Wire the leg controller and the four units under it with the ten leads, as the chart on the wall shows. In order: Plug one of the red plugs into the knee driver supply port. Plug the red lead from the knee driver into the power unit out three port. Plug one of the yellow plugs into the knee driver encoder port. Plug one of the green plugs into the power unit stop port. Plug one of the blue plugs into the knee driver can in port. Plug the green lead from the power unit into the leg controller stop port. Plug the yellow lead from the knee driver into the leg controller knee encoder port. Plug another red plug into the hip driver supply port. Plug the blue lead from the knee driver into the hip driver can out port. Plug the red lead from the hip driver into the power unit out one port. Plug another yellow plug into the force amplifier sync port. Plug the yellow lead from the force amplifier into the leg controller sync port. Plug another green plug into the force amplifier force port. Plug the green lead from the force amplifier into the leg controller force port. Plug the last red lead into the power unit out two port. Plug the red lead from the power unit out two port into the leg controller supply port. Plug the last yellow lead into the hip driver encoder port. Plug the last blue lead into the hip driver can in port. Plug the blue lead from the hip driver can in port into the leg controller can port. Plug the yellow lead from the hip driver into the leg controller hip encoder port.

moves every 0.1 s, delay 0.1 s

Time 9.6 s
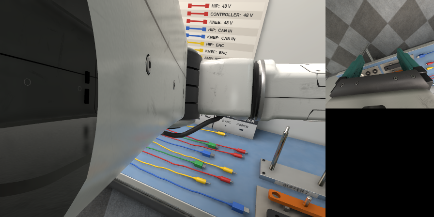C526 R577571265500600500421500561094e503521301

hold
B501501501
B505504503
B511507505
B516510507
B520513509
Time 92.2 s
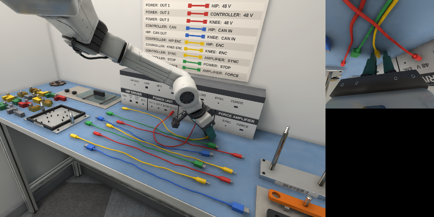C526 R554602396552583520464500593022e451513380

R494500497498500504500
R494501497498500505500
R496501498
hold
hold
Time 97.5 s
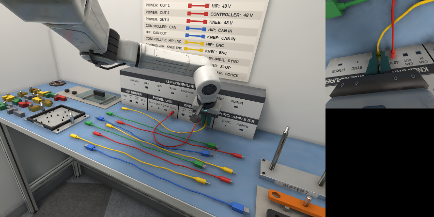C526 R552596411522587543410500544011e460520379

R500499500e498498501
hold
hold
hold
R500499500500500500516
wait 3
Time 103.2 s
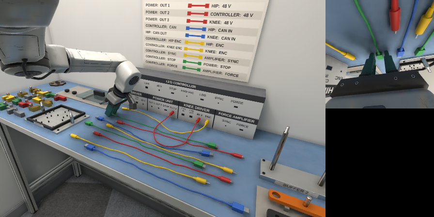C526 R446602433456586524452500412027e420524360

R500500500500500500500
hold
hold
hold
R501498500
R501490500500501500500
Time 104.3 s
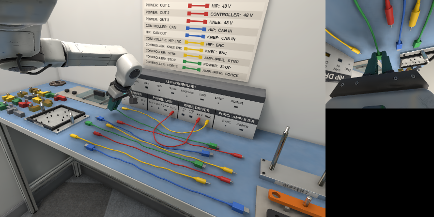C526 R450594433459586529443500418016e417521359

R525485495500520500500
R526488495500519500500
R528490494500519500500
R529492494500519500500
R529494494500519500500e501493504
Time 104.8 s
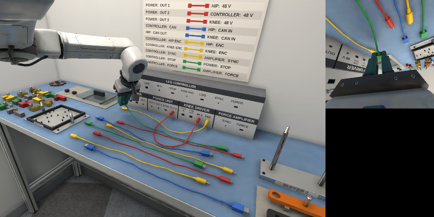C526 R463586431471586541418500442016e414516360

R529496493500519500500e501493504
R530498493500520500500e503495504
R530499493500520499500e504496504
R530500493500519499500
R530501493500519500500
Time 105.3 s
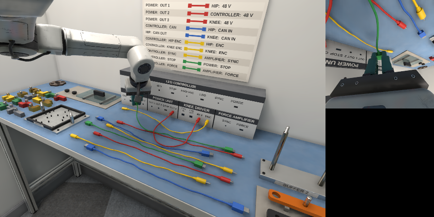C526 R478585428487586549403500474016e415513362

R530503493500519500500
R530505494500519500500
R529508496500519500500
R528512498500519500500e509499507
R524516500500519499500
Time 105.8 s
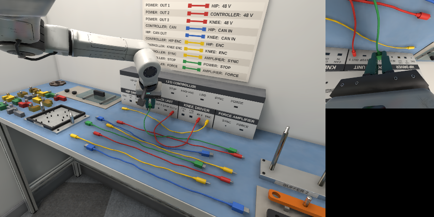C526 R494587426504586551400500508016e418513365

R521518503500519499500
R518517506499519500500
R516512508500517500500
R511506508500511500500
R506502507500505500500
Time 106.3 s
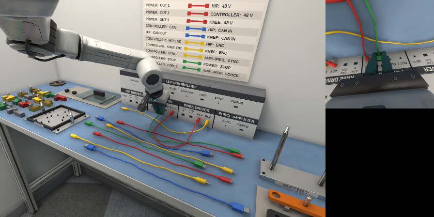C526 R505595428520586546409500540016e423514368

R503499505500502500500
hold
hold
hold
R500500501
R501501502
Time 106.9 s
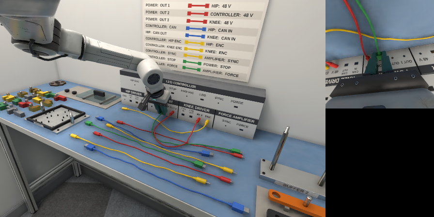C526 R507596430523586545411500545016e425513369

R502500504
R503500504e504497503
R503499505
R503499506
R504499507
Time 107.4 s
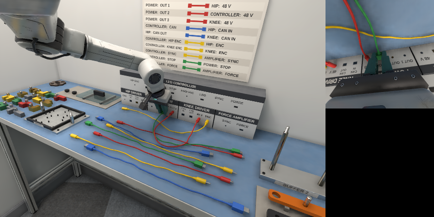C526 R507596432522587544411500545016e427513370

R505499509
R505500510
R504500508
R504500508
R504500507
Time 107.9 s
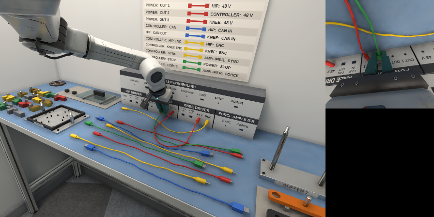C526 R508596433522588543411500545016e428512371

R502500503
R500500500
R500500499
hold
hold
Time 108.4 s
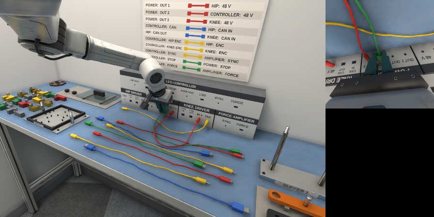C526 R508596433522587545411500545016e428513371

hold
R500499500500500500511
hold
hold
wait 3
R499495498500501500500
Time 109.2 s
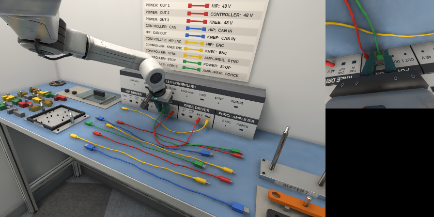C526 R508596433522587545411500545027e428513371

R499487495500502500500
R498481488500505500500e487486498
R497482476500511500500e481483495
R496486466500516500500e477484491
R496490462500518500500e477486489
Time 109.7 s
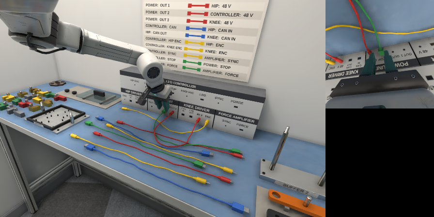C526 R507590428526587543414500552027e423508369

R498493460500519499500e481487490
R501494460500520500500
R506495460500520500500
R511495461499520500500
R516496463499519500500
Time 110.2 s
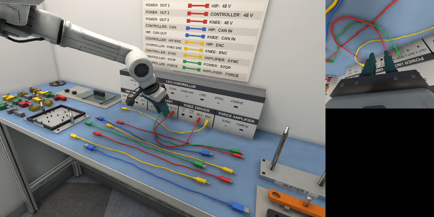C526 R508586408539586532437499578027e414501364

R521498466500519500500
R526499468500519500500
R528500469499520500500e519493515
R528499471499520500500
R528500472500519500500
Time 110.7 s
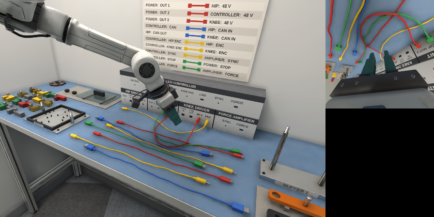C526 R520585390548586516467500595027e418498369

R529500471500519500500
R529500471500519500500
R528502472500519500500
R527505472500520500500e530505512
R523509476499518500500e527509509
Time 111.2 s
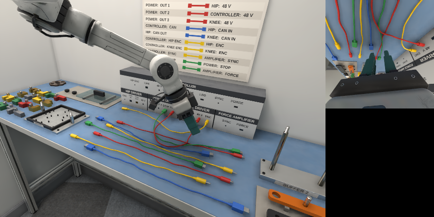C526 R535585376550587499502500600027e431499376

R515513483499515499500e518513504
R507512490500510499500
R503506497
R501501499500501500500
hold
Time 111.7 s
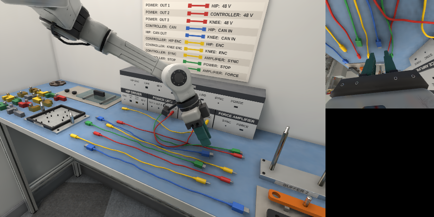C526 R543590369549586488524500597027e440503379

hold
R500510500
R500520500500501500500
R500525500
R500522500500501500500
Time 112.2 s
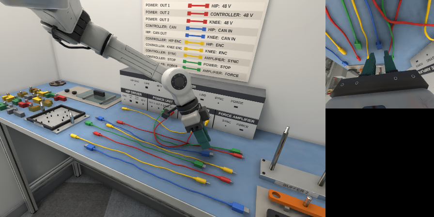C526 R543594369549586487525500597027e440507378

R499517500500501500500
R499511500500501500500
R500505500
hold
hold
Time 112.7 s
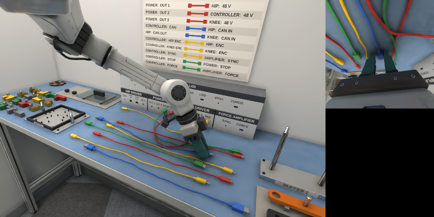C526 R543602369549586486526501596027e441513377

R500500500500501500473
hold
hold
hold
hold
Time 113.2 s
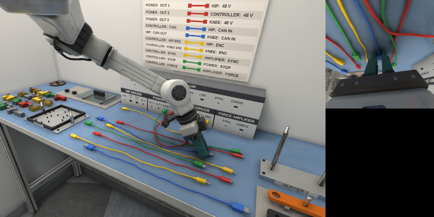C526 R543602369549586486527500596016e441513377

hold
R500498500
R499490500500499500500e500488504
R499481502500497500500e498482505
R497477508500491500500e493481503
R495477514500486500500
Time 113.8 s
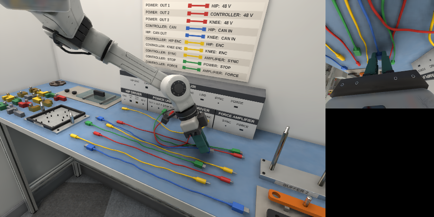C526 R542597369549586487524500597016e441509378

R493479519500483500500
R492482521500482500500
R491485523500481500500
R491487524500481500500
R489490526500481500500e490493497
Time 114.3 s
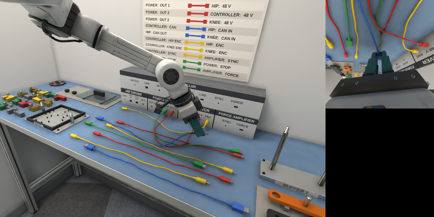C526 R538588380551586503492501600016e434502377

R489492527500481500500e489497496
R488495527501481500500e490501495
R488497527501481500500
R488499527500481500500
R489501527500481500500
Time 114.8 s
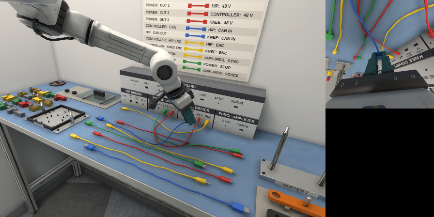C526 R531585394547586521459500591016e429501375

R489504527500481500500
R489506527500481500500
R491510526501481500500
R493513525501481501500e507516499
R495517523500481500500e510519499
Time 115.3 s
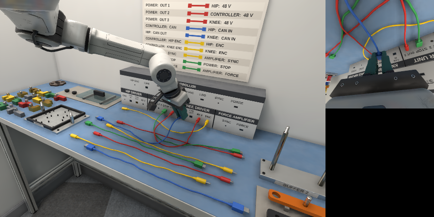C526 R526588407537586535431501572016e427508372

R497517521500482500500e512519499
R499515519500482500500e514518500
R502511518501484500500
R503506514501489500500
R503502509500494501500
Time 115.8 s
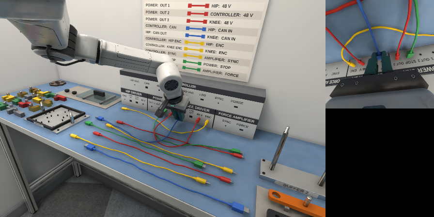C526 R525596418525586545412501548016e434517372

R502499504500498500500
R501500501
hold
hold
R501499502
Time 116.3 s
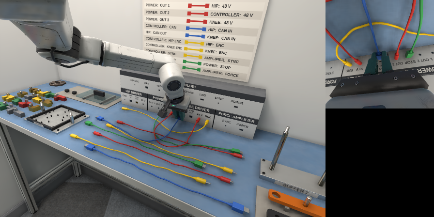C526 R525596420523586545411501545016e436518373

R501499503
R502500504
R502500504
R503500505
R504499507
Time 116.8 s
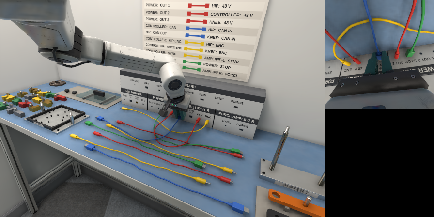C526 R526596421523586545411501545016e437518373

R505500509
R506500510
R505500510
R505500509
hold
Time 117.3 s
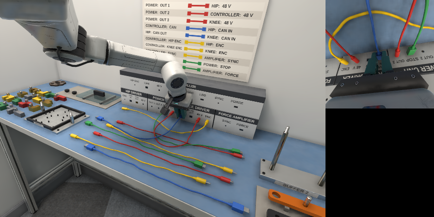C526 R527596424523587544411500545016e439518374

hold
R502500504
R500500500
R500500499
hold
hold
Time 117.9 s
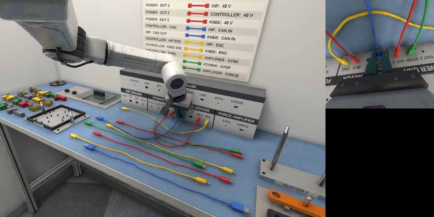C526 R527596424523586545411500545016e439518374

R500500500500500500511
hold
hold
hold
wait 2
R500494498
